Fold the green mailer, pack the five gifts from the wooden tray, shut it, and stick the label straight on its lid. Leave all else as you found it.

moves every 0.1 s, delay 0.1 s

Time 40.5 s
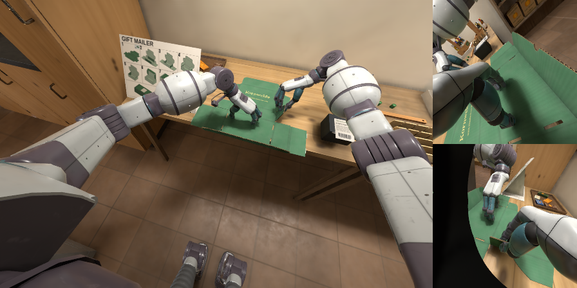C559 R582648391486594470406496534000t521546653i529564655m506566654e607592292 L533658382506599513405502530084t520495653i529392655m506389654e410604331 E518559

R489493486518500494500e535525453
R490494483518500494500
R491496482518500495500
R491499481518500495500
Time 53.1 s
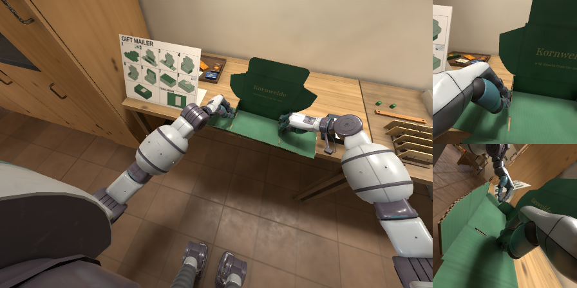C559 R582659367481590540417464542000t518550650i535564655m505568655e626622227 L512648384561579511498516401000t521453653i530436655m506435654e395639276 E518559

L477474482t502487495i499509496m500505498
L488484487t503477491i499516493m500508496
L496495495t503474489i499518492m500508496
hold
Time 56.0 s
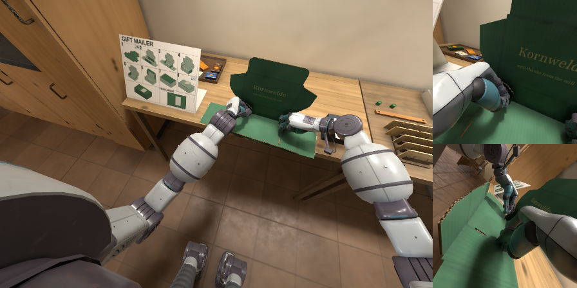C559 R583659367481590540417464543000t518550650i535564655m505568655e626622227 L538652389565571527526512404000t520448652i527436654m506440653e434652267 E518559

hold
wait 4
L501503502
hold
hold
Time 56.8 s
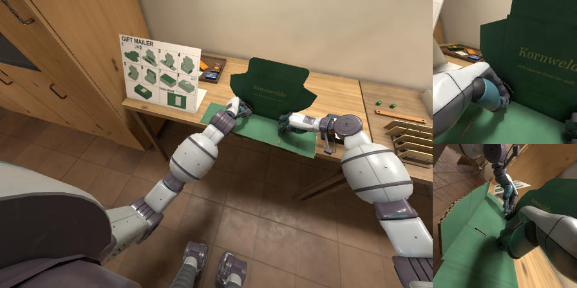C559 R583659367481590540417464543000t518550650i535564655m505568655e626622227 L538653389565571527526512404000t520448652i527436654m506440653e434652267 E518559

hold
L483501499500507502500
L466501498500515505500
R497515501499497500500 L453499504500522507500e426477528
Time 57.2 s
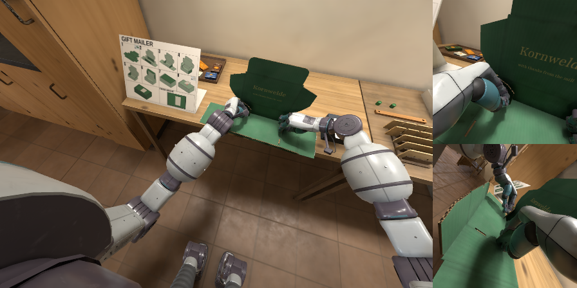C559 R582659367481590540417463542000t518550650i535565655m505569655e625622228 L533653388565572523520513403000t520448652i527436654m506440653e430652268 E518559

R497514501499495500500 L454495509501524508500e437475528
R498515501499494500500 L456483503501521507500e441473524
R498514500499493500500 L460471492501515505500e441471517
R498514500499493500500 L465465484500509502500
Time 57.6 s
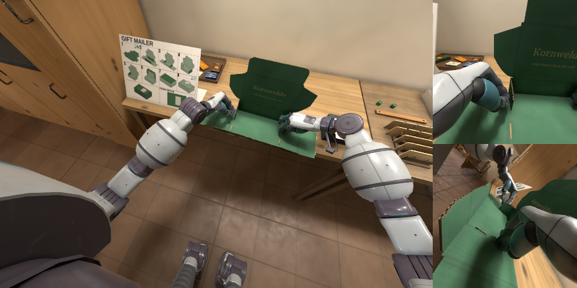C559 R582659367479590539415464537000t518550650i535565655m505568655e626621229 L514646386561579506488516402000t520448652i527436654m506440653e399640278 E518559

R498514500499494500500 L472469481
L485482487
R498514500499497500500 L495494495
L501500501
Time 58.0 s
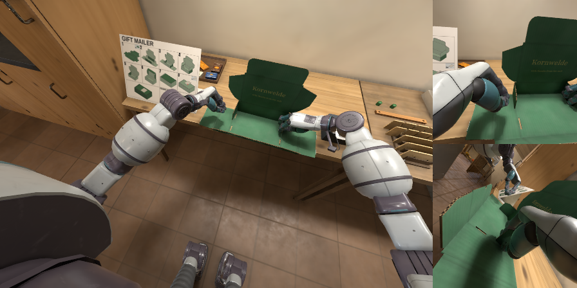C559 R583659367477590538413464534000t518550650i535566655m505568655e626621231 L506638381561579503485516402000t520448652i527436654m506440653e389635278 E518559

hold
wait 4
L500501501
hold
hold
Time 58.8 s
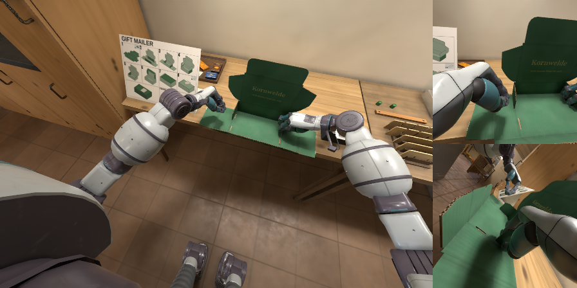C559 R582659367477590538413464534000t518550650i535566655m505568655e626621231 L506638381561579503485516402000t520448652i527436654m506440653e388635278 E518559

hold
R499515500499497501500 L497505484506502506500t504481492i501515493m500501498
R499515500499495501500 L492510464512504512500t502502499i501495500m500492501
R499514499499494500500 L487514446518507516500t503519501i501475500m499471502
R498514499499494500500 L485516440520508518500t502527502i501467501m499464504
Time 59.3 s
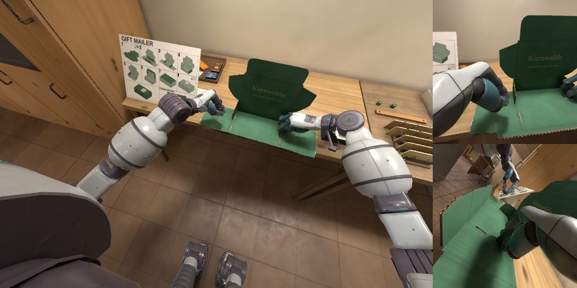C559 R582659367476590537413463532000t518550650i535566655m505568654e625621231 L504639374555583508481522404000t520448651i528435654m506437652e385635272 E518559

R499514499499494500500 L485517437521508519500t500528502i502478500m500476501
R499514500499494500500 L486518437521508519500t499518501i501490500
R499514500499494500500 L487516444518507517500t499510500
R499515499499494500500 L490513456514506514500t500503500e483490456
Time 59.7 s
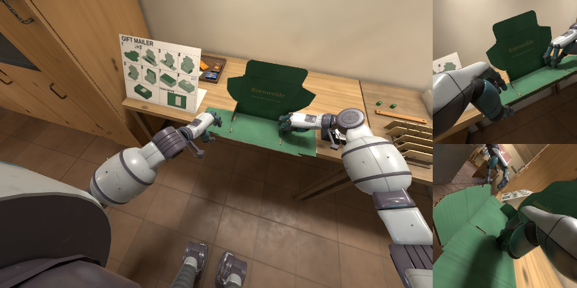C559 R582659367474590535411464527000t518550650i535566655m505568654e625620235 L496646347533589532461544419054t521479654i530405655m506404655e372632244 E518559

L494508476508504509500
L498505492t500499500
L501503501
hold
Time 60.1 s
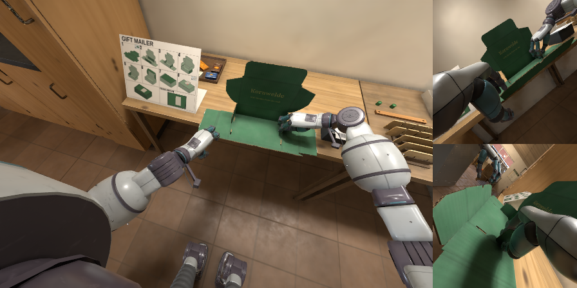C559 R582659367473590535410464524000t518550650i535566655m505568654e625620235 L493649338525588540453547426056t521481654i529404655m506404655e370630238 E518559

hold
hold
L504501489504504502500t500498500i500503500m500502500
L510502478509508505500t500494500i500506500m500506500
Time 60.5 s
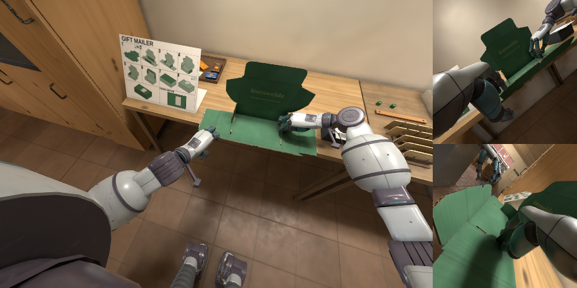C559 R582659367473590534410464524000t518550650i535566655m505568654e625620235 L493649338525588540452547426055t521480654i529404655m506404655e369629237 E518559

L520505477515514509500
L530508485520519511500t500495500i500506500m500506500
L535511491523522513500t500495500i500506500m500506500
L536512492523522513500t500496500i500506500m500506500
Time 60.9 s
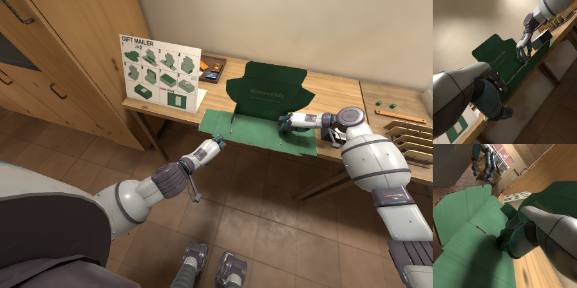C559 R582659367473590535410464524000t518550650i535566655m505568654e625620236 L500650331524582552436554445044t521475654i529411655m506411655e368629236 E518559

L535512491522522513500t500495500i500507500m500506500
L536512492522523513500t500495500i500507500m500506500
L537513495522522512500t500495500i500507500m500506500
L538513500520520511500t500494500i500507500m500506500
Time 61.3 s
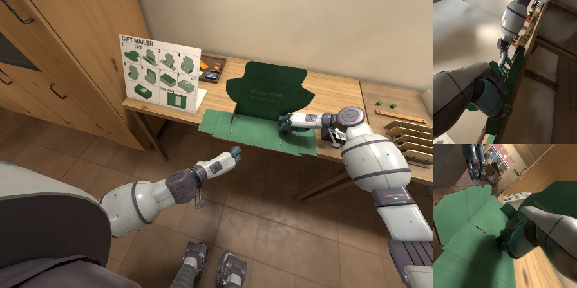C559 R582659367473590534410464524000t518550650i535566655m505568654e625620236 L516654327529564571413549491028t522468654i529420655m506419655e371630251 E518559

L538513509512514507500t500495500i500507500m500506500
L536509520504507504500t500494500i500507500m500506500e523506547
L527498525498502502500t500494500i500507500m500506500e518499550
L517484526495501502500t500494499i500507499m500506499e509488555
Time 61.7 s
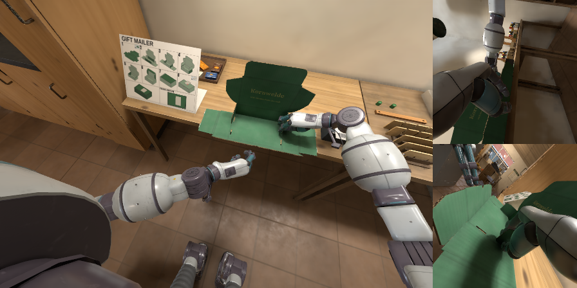C559 R582659367473590534410464524000t518550650i535566655m505568654e625620236 L531658331535556575410541512013t522461654i529429655m506427655e379632268 E518559

L510477526492501503500t499494499i500506499m500506499e504479560
L508477528490500504500t499495500m500505500e505475562
L509482531489500505500t500496500
L510488534487500505500t500496500
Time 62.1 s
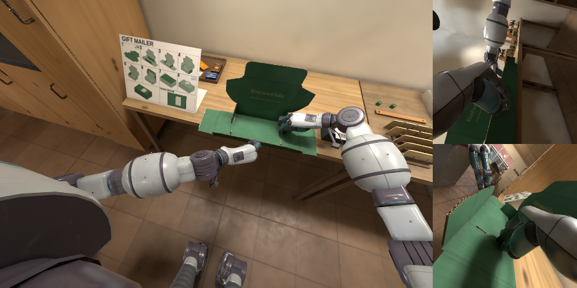C559 R583659367473590534410464524000t518550650i535566655m505568654e625620236 L535650340532565569408538508000t521454653i529436654m506435654e382624291 E518559

L510495536486500506500t500495500
L510502536486500507500t500497500
L510509534486501507500t501493498i500505499m500501500
L509513531487501506500t502484494i500511496m500504498
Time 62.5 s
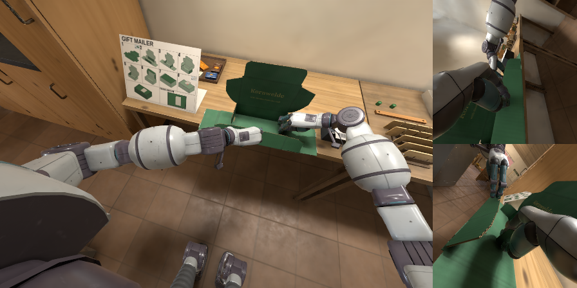C559 R583659367473590534410464524000t518550650i535566655m505568654e625620236 L539649353526578556405530502000t521451654i529435655m506437654e388613311 E518559

L506511521491500503500t503475489i499517492m501506497
Lt503474489i499518492m501505498
hold
Li500518492
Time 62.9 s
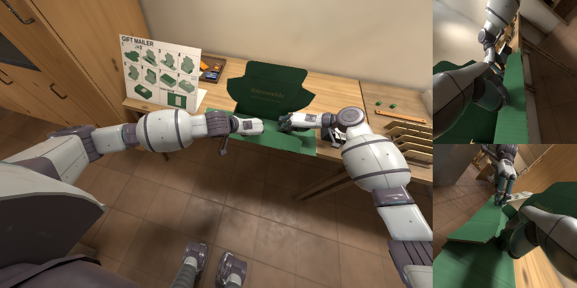C559 R583659367474590535410464524000t518550650i535566655m505568654e625620236 L540651358523584549404527499000t521448652i530437654m507440652e390610317 E518559

hold
L501507506i496515492
L500510509499501501500i493511495
L498506502502502499500i493511495
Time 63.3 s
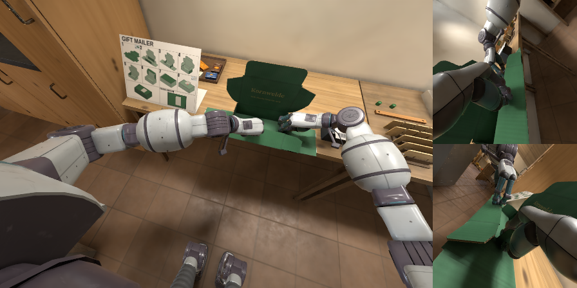C559 R583659367474590535410464524000t518550650i535566655m505568654e625620236 L540651359523584549404527499000t521446652i536442653m507440651e390610317 E518559

L494497489507501497500i495514493
L491493473511501494500m500505498
L489494463514500492500i499517492e478523457
L488501460515499492500e478526448
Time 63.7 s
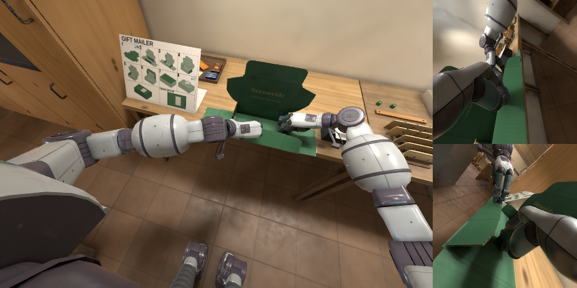C559 R583659367474590534410464524000t518550650i535567655m505568654e625620235 L538648352528577557405532504000t519446652i530438654m506439652e383615306 E518559

L488509461513498493500e482530439
L487514465508496493500i497515492e485528436
L481513475498489491500e487526435
L475508486488482489500
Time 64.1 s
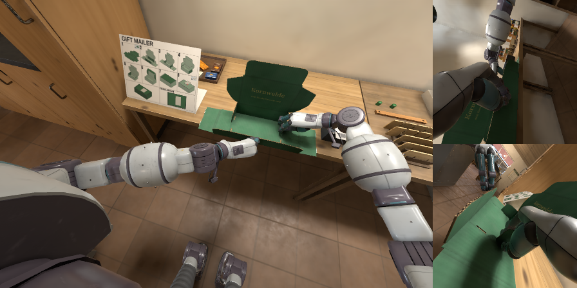C559 R583659367474590534410464524000t518550650i535567655m505568654e625620236 L532651338533565568409541505000t519446651i529437654m506439652e377625283 E518559

L471505493482478488500i501517492
L472503495481477487500
L475504496484480489500e504519440
L480504497487484492500i495515493e506515450
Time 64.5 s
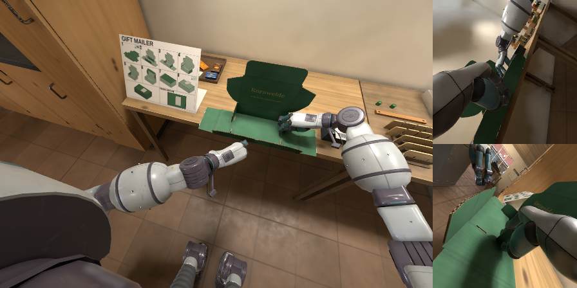C559 R583659367474590534410464524000t518550650i535567655m505568654e625620235 L521652334527576559421552469000t521444651i534439653m506439653e375632260 E518559

L488503498493490496500i494514494e505509470
Le504504486
L500502501500498500500
Li498517492
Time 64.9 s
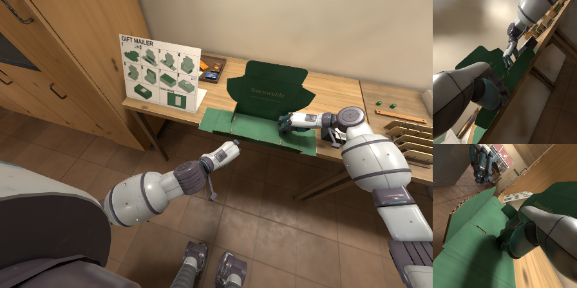C559 R583659367474590534410464524000t518550650i535567655m505568654e625620236 L516653333525580555428553456000t519444651i530437654m506438653e376634252 E518559

hold
hold
L492504504496496498500t507479491
L482506506493492496500t506491496i504507496m500497499
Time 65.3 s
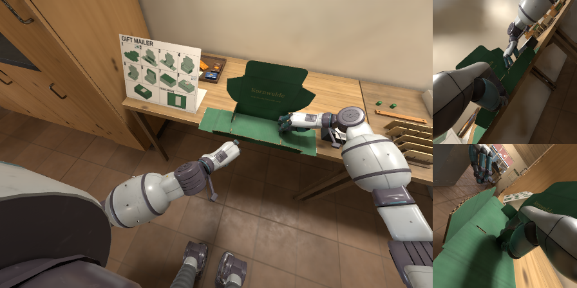C559 R583659367474590534410464524000t518550650i535567655m505568654e625620236 L516653333525580555428553455000t517446651i525436654m506438653e376634251 E518559

L476507507491490494500t505515502i504486501m500485502
L476507506491490494500t505526503i501468502m500472502
L477508507491490495500t503531503i501471501e494496483
L477508507491490495500t500522500i501482499m500485500e494496485
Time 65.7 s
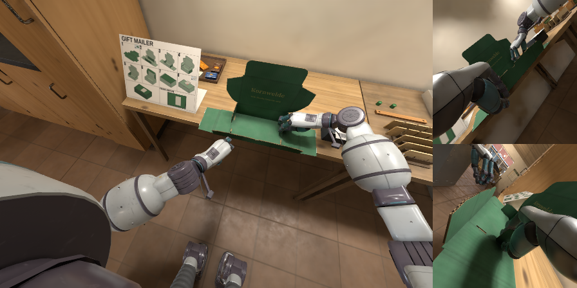C559 R583659367474590534410464524000t518550650i535567655m505568654e625620236 L507656335525584548440552439028t522464654i529414656m506417655e374633243 E518559

L477508508491490495500m500491500e494496486
L477507509492490495500m500494500e495496488
L481504516495493497500e494495500
L486501522497497500500e493494515
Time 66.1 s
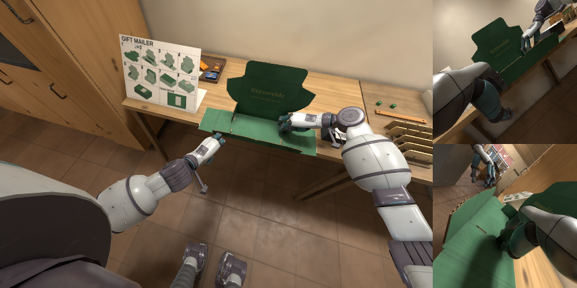C559 R583659367474590534410464524000t518550650i535567655m505568654e625620236 L497658338525588541453548426055t521480653i530404654m506405655e370631239 E518559

L494495529496499502500
L501489533494499504500
L508486533492500505500
L514485532490500506500
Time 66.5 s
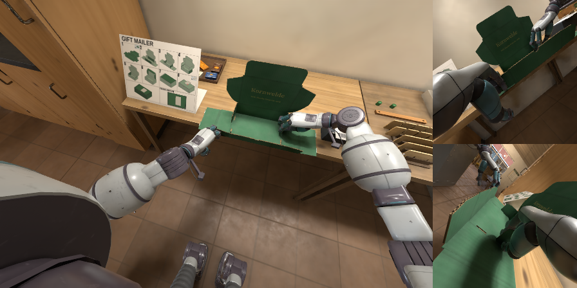C559 R583659367474590534410464524000t518550650i535567655m505568654e625620236 L495656348522591536453542422055t521480653i530404654m506404655e371629256 E518559

L519485529488500507500
L525485524487500508500
L530487516487499508500
L535489509488497507500e550512545
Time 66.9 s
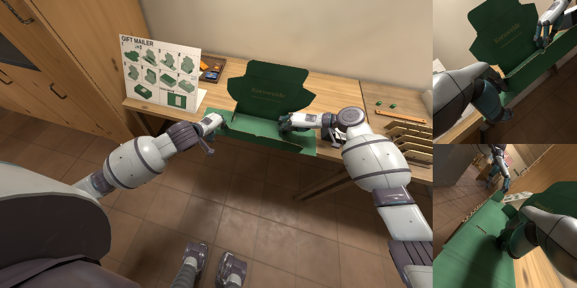C559 R583659367473590534410464524000t518550650i535566655m505567654e625620236 L502650358512597520449524417055t521480653i530405654m506404655e384631279 E518559

L535492502488495507500i500498501
L532494498489494506500
L521498497493496504500
L510500498
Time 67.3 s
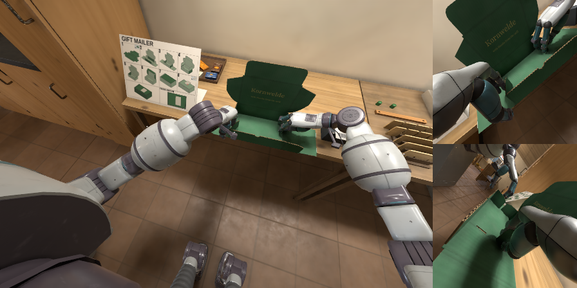C559 R582659367473590534410464524000t518550650i535567655m505568654e625620236 L514647358503600506454507411056t521480653i530404655m506404655e402636290 E518559

hold
hold
hold
Li501500499
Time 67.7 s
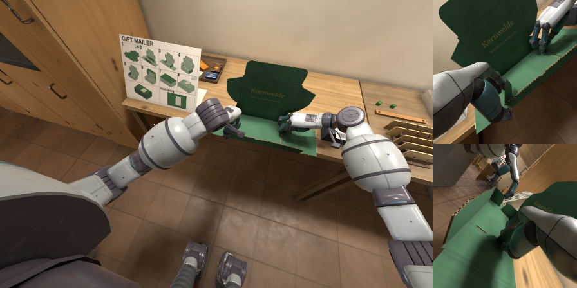C559 R583659367474590534410464524000t518550650i535566655m505568654e625620236 L516646357502600505454506411056t521480653i530403655m506404655e403636290 E518559

L501502502
hold
L501502502
hold
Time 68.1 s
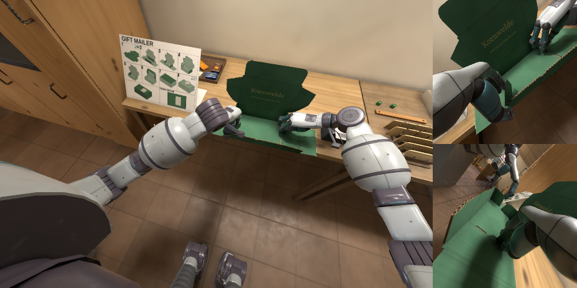C559 R583659367473590534410464524000t518550650i535566655m505568654e625620236 L515647357502600505454506411056t521480653i530404654m506404655e403636290 E518559

hold
L508505504500498500500t500496500i500503500m500504500
L515508506500497500500t500493500i500506500m500507500
L518508504499496500500t500490500i500509500m500510500
L517506500500496500500t500499501i500510501m500510500
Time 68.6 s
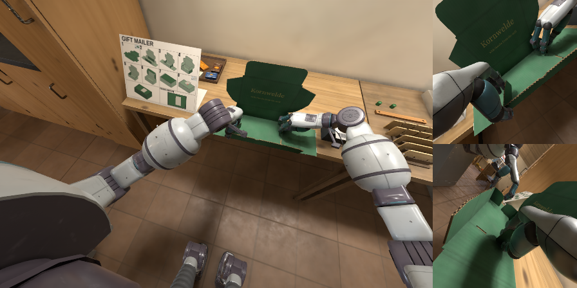C559 R583659367474590534410464524000t518550650i535566655m505568654e625620236 L519648358503600505457506410047t521476653i530408654m506409655e408638290 E518559

L515505498500496500500t500503500i500498500m500511500
L514505497500497500500t501495499i500500499m500500499
L511504497500497501500t501483497i500507498m500500498
L508503497t502479496i499512498m500501498
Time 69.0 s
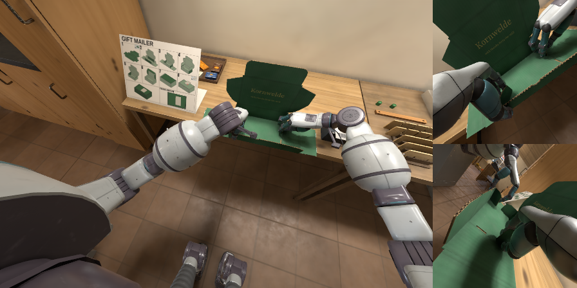C559 R583659367473590534410464524000t518550650i535566655m505568654e625620236 L524650357502600505462505408039t521474653i530412654m506418654e415641289 E518559

L505502499500499500500t502481496i499512498
Lt502486496i500509498m500503499
Lt502488496i500507497m500503499
Lt501491497i500505498
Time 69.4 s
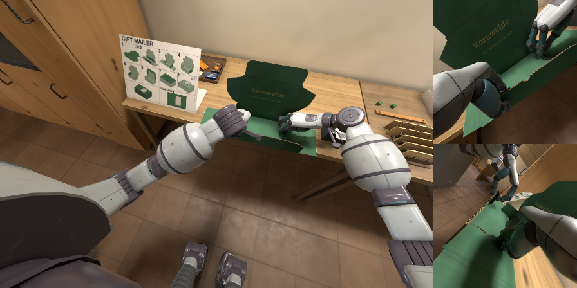C559 R583659367473590534410464524000t518550650i535566655m505568654e625620236 L526650356502600505463505407013t522457650i530425652m506420652e416641289 E518559

Lt501488497i500509498m500508499
Lt501488497
Lt501487497i500510498m500506500
L501493502t501494498i500505498m500499500
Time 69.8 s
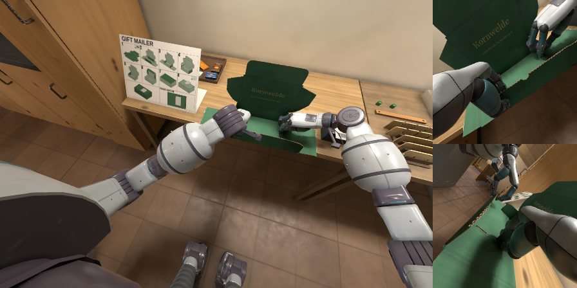C559 R583659367473590534410464524000t518550650i535566655m505568654e625620236 L526650356502600505463505407006t522454650i530427652m506428651e416641289 E518559

L501478502t500500499i500500499m500496500
L497466502500499499500t500501499i500499499m500495500e503494514
L490460502501497496500t500500499m500496500e497494510
L475470501503493491500t500500499i500498500m500497500e479499491
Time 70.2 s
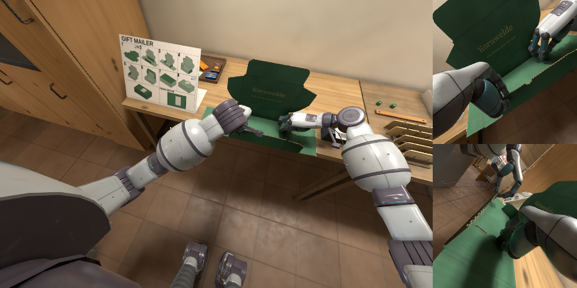C559 R582659367473590534410464524000t518551650i535567655m505568654e625620236 L525641356503600506464506407010t522456650i530426651m506424651e416639293 E518559

L458485500505488485500t499507501i500493501m500494501e457504463
L445500499506484480500t499514503i500487502m500490502e436502442
L442510498508482477500t500517503i500484502m500487502e419488437
L446519497509481476500t500516502i500486502m500487502e415476440
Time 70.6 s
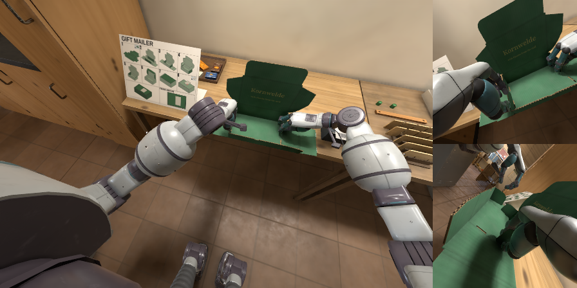C559 R582659367473590534410464524000t518551650i535567655m505568654e625620236 L511634356521597513480517403023t521462651i530419652m506418652e402640280 E518559

L458528495508482477500t500511501e431474444
L469534493507483478500e456484442
L476540493507484479500e484500429
L478545492508484479500e509514413
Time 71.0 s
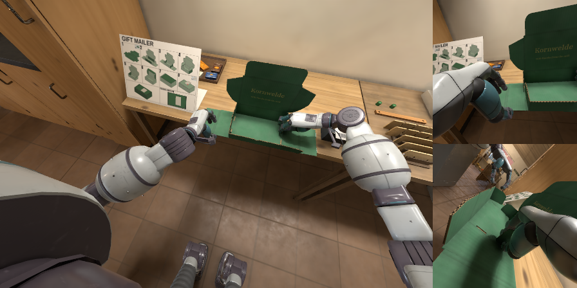C559 R583659367473590534410464524000t518551650i535567655m505568654e625620236 L494645355547582533516529406053t521479653i530405654m506405654e374632251 E518559

L480549492508484480500e530521405
L485553493507486483500e546522411
L491553495505488486500e556521425
L496549497504491489500e556517442
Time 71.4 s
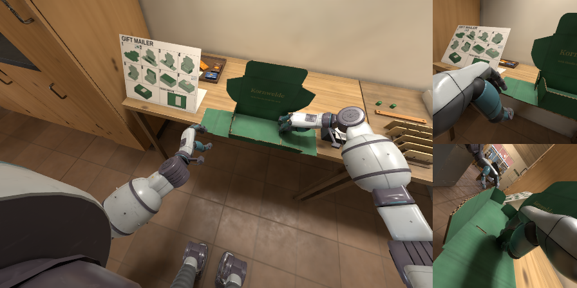C559 R583659367473590534410464524000t518550650i535566655m505568654e625620236 L487660353557566549539530413054t521479653i530405654m506405654e383638225 E518559

L499540498502494493500e548513459
L501523499501497497500e529507478
L501509500e512503492
L500502501500499500500e503500498
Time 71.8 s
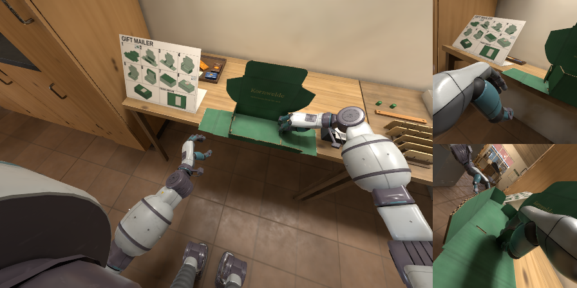C559 R582659367473590534410464524000t518551650i535567655m505568654e625620236 L486674352560557556550528418054t521479653i530405654m506405654e400643207 E518559

hold
hold
hold
hold
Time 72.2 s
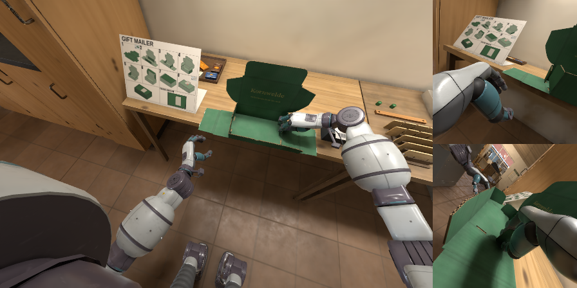C559 R583659367473590534410464524000t518551650i535567655m505568654e625620236 L486675352559557556550528418054t521479653i530405654m506405654e401643207 E518559

hold
hold
L500500501
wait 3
L507502508
L512503514
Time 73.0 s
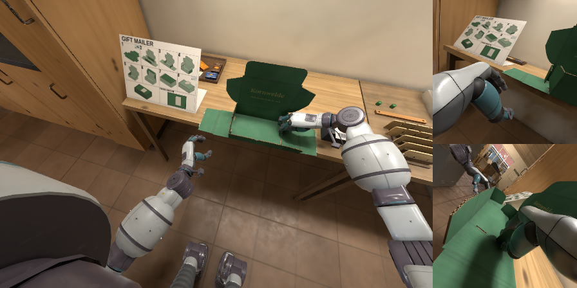C559 R583659367473590534410464524000t518551650i535566655m505568654e625620236 L486675352559557556550528418054t521479653i530405654m506405654e400643207 E518559

L515503518500499500500
L513503516
L508495511500499502500e500504515
L501487506500500504500e487499515
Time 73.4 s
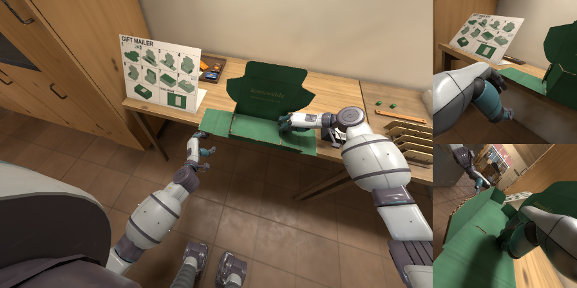C559 R582659367473590534410464524000t518551650i535567655m505568654e625620236 L491675359558557557551529419054t521479653i530405654m506405654e405647214 E518559

L497483504500501506500e482497514
L497483504501502507500e482496514
L498482503502503509500i500499500
L499481503503504511500
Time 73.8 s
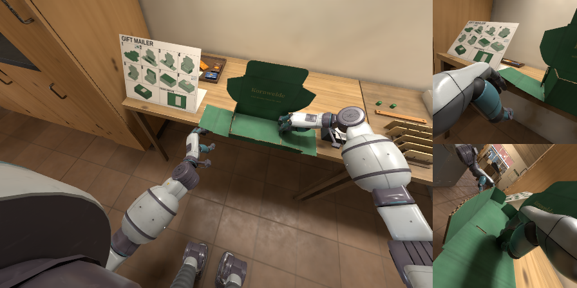C559 R582659367473590534410464524000t518550650i535567655m505568654e625620236 L489667359554562557546535419053t521479653i530405654m506405654e398645219 E518559

L500480503504506514500
L503479503504507515500
L505476502505507516500e476491528
L508476501505507516500i501498500e478492529
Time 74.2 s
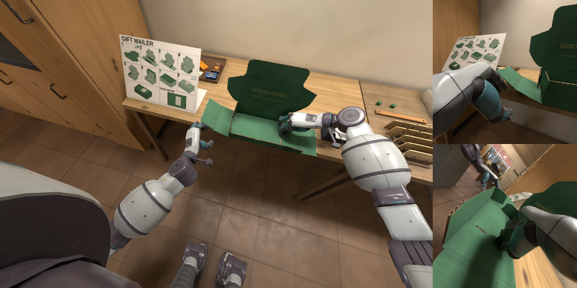C559 R583659367473590534410464524000t518550650i535567655m505568654e625620236 L490659360545568557531548418054t521479653i529405654m506405654e390642228 E518559

L511477499504506516500e484493528
L514478498504506515500e490496526
L517479497504505515500i501498501e496499525
L519482496503504515500
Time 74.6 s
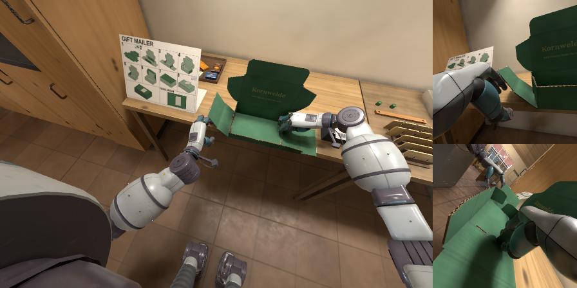C559 R583659367473590534410464524000t518550650i535566655m505568654e625620236 L494650358534573559513558420054t521479653i530404655m506405654e386641238 E518559

L521483496502503514500
L522486495500502512500
L525487495499501510500i499501499
L526489495498500508500e525511518
